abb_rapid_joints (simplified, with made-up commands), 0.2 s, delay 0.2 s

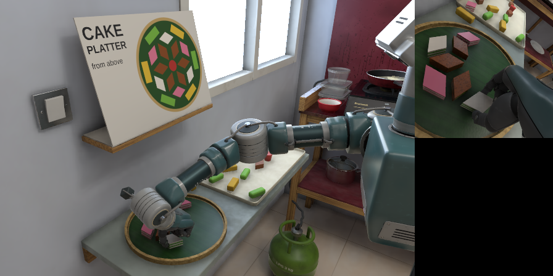R joints 82 -8 -103 53 -104 111 -10, 566 56 31, 13 -4 -99, -27 -96 0, 18, tips 15 24 124, 15 69 125, 7 45 64, -10 42 57, -22 41 52. Torso joints 630. Base. Camera 238 673 666, 31 -85 -42, -94 -34 1
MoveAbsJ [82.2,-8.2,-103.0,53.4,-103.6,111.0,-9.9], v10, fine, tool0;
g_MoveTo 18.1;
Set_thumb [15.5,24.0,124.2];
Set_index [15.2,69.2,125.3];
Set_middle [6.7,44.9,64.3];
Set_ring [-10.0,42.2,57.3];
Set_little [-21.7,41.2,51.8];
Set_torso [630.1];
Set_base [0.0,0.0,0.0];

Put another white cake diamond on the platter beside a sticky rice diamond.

MoveAbsJ [81.9,-8.3,-103.2,53.0,-103.9,110.7,-9.9], v10, fine, tool0;
g_MoveTo 3.2;
Set_thumb [15.7,30.1,123.0];
Set_index [16.0,62.6,124.1];
Set_middle [6.7,44.9,64.2];
Set_ring [-10.1,42.4,57.3];
Set_little [-21.4,41.3,51.7];
Set_base [-0.1,0.2,0.0];
